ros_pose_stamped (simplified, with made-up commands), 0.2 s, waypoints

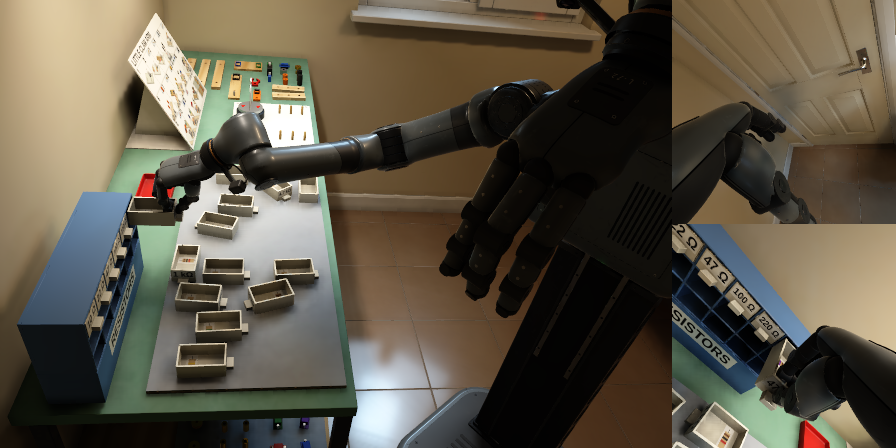R 566 -605 187, 4 -26 -97, 82 -54 17, 0, tips 16 40 123, 24 53 124, 6 53 124, -14 43 56. L 603 59 581, 0 0 -100, -100 0 0, 96, tips 17 13 122, 29 -106 123, 6 -107 125, -18 -107 121. Camera 923 182 812, -57 -55 -61, -75 65 11
right_pose: {position: {x: 0.5658, y: -0.6055, z: 0.1867}, orientation: {x: 0.876, y: 0.464, z: -0.044, w: 0.122}}
right_gripper: {position: 0.0000}
right_thumb: {thumb_x: 0.0162, thumb_y: 0.0401, thumb_z: 0.1226}
right_index: {index_x: 0.0240, index_y: 0.0530, index_z: 0.1243}
right_middle: {middle_x: 0.0056, middle_y: 0.0533, middle_z: 0.1236}
right_ring: {ring_x: -0.0136, ring_y: 0.0432, ring_z: 0.0560}
left_pose: {position: {x: 0.6029, y: 0.0593, z: 0.5809}, orientation: {x: 0.707, y: -0.707, z: 0.000, w: 0.000}}
left_gripper: {position: 0.0960}
left_thumb: {thumb_x: 0.0169, thumb_y: 0.0127, thumb_z: 0.1220}
left_index: {index_x: 0.0291, index_y: -0.1060, index_z: 0.1235}
left_middle: {middle_x: 0.0056, middle_y: -0.1069, middle_z: 0.1246}
left_ring: {ring_x: -0.0180, ring_y: -0.1070, ring_z: 0.1210}

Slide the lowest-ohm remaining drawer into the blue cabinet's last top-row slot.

right_pose: {position: {x: 0.5841, y: -0.6150, z: 0.1867}, orientation: {x: 0.876, y: 0.464, z: -0.043, w: 0.123}}
right_thumb: {thumb_x: 0.0216, thumb_y: 0.0723, thumb_z: 0.1057}
right_index: {index_x: 0.0220, index_y: 0.0341, index_z: 0.1146}
right_middle: {middle_x: 0.0056, middle_y: 0.0381, middle_z: 0.1150}
right_ring: {ring_x: -0.0133, ring_y: 0.0424, ring_z: 0.0563}
left_pose: {position: {x: 0.6034, y: 0.0595, z: 0.5804}, orientation: {x: 0.707, y: -0.707, z: 0.000, w: 0.000}}
